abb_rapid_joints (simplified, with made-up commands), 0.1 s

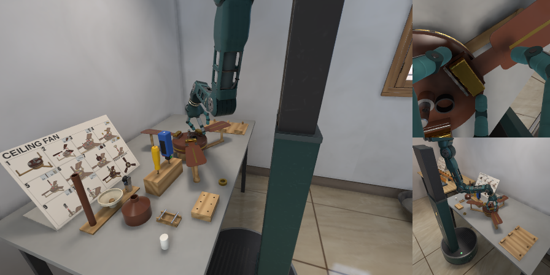R joints 50 7 93 16 -72 119, 329 -326 859, -17 -29 -94, -98 -4 19, 84, tips 0 -50 152, 43 25 153, -45 26 152. Torso joints 776. Base. Camera -65 596 1249, 34 -85 -41, -93 -36 -3
MoveAbsJ [50.1,7.2,93.4,15.8,-72.0,118.9], v10, fine, tool0;
g_MoveTo 84.3;
Set_thumb [0.0,-49.8,152.4];
Set_index [43.0,24.8,152.8];
Set_middle [-45.0,26.0,152.4];
Set_torso [775.9];
Set_base [0.0,0.0,0.0];

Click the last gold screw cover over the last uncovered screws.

MoveAbsJ [50.5,6.3,94.6,15.9,-71.2,119.6], v50, fine, tool0;
g_MoveTo 72.1;
Set_thumb [0.0,-42.8,152.4];
Set_index [35.0,19.8,151.8];
Set_middle [-38.0,22.0,152.4];
